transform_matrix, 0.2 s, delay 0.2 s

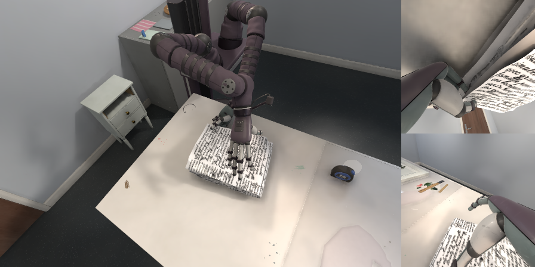R 565 -627 1095, 37 2 -93, 16 -99 4, 114, tips 18 -43 127, 22 115 139, 4 171 116, -18 161 111, -41 136 96. L 313 -531 957, -28 -95 10, 16 5 99, 0, tips 14 -29 141, 15 -43 142, 7 -37 66, -9 -37 58, -23 -36 52. Camera 664 -994 1754, -40 42 -81, 83 54 -13
right matrix: 0.914 0.157 0.375 0.565 0.161 -0.987 0.019 -0.627 0.373 0.043 -0.927 1.095; gripper: 0.114; thumb: 0.018 -0.043 0.127; index: 0.022 0.115 0.139; middle: 0.004 0.171 0.116; ring: -0.018 0.161 0.111; little: -0.041 0.136 0.096
left matrix: 0.945 0.165 -0.283 0.313 -0.294 0.051 -0.954 -0.531 -0.143 0.985 0.096 0.957; gripper: 0.000; thumb: 0.014 -0.029 0.141; index: 0.015 -0.043 0.142; middle: 0.007 -0.037 0.066; ring: -0.009 -0.037 0.058; little: -0.023 -0.036 0.052

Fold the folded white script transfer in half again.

right matrix: 0.935 0.133 0.329 0.589 0.140 -0.990 0.003 -0.606 0.326 0.043 -0.944 1.032; thumb: 0.017 -0.043 0.127
left matrix: 0.945 0.165 -0.283 0.313 -0.295 0.051 -0.954 -0.531 -0.143 0.985 0.097 0.957; thumb: 0.016 -0.044 0.137; index: 0.017 -0.031 0.136
